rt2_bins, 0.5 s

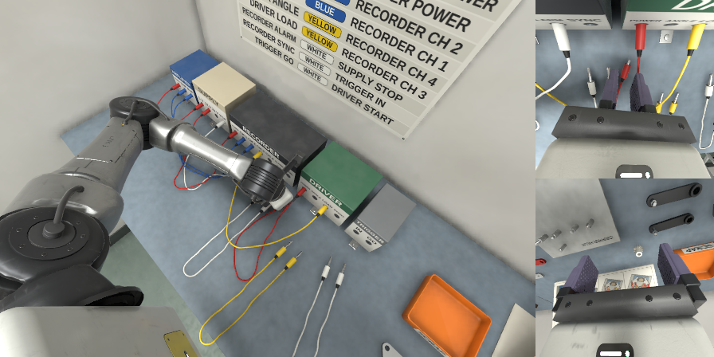R 356 -446 957, 0 0 -100, 0 100 0, 94. L 404 231 902, 34 -3 -94, -9 -100 0, 22. Base. Head 50 62. Camera 201 49 1511, 30 36 -88, 77 -64 0

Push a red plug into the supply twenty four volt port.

0 128 128 128 128 128 128 0 123 133 106 129 122 119 196 128 128 128 128 128
